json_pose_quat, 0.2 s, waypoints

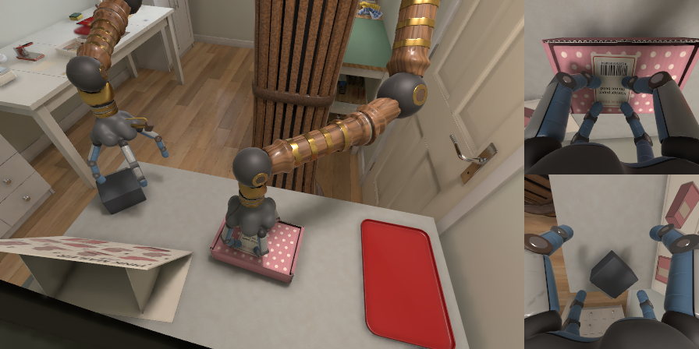R 494 -436 164, 11 12 -99, 73 -68 0, 175, tips 0 -98 179, 97 0 179, 0 97 179, -97 0 179. L 619 -30 91, 4 0 -100, -63 78 -3, 57, tips 0 39 179, 39 0 178, 0 -38 178, -39 0 179. Base. Camera 948 48 751, -65 -11 -75, -20 98 3
{"right": {"position": [0.494, -0.436, 0.164], "rotation": [0.032, -0.914, -0.397, -0.075], "gripper": 0.175, "thumb": [0.000, -0.098, 0.179], "index": [0.097, 0.000, 0.179], "middle": [0.000, 0.097, 0.179], "ring": [-0.097, 0.000, 0.179]}, "left": {"position": [0.619, -0.030, 0.091], "rotation": [0.021, -0.333, 0.943, -0.008], "gripper": 0.057, "thumb": [0.000, 0.039, 0.179], "index": [0.039, 0.000, 0.178], "middle": [0.000, -0.038, 0.178], "ring": [-0.039, 0.000, 0.179]}, "base": [0.000, 0.000, 0.000]}

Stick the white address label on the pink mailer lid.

{"right": {"position": [0.497, -0.486, 0.159], "rotation": [0.012, -0.922, -0.386, -0.023], "ring": [-0.098, 0.000, 0.179]}, "left": {"position": [0.607, -0.029, 0.099], "rotation": [0.025, -0.333, 0.942, -0.009], "gripper": 0.058}}
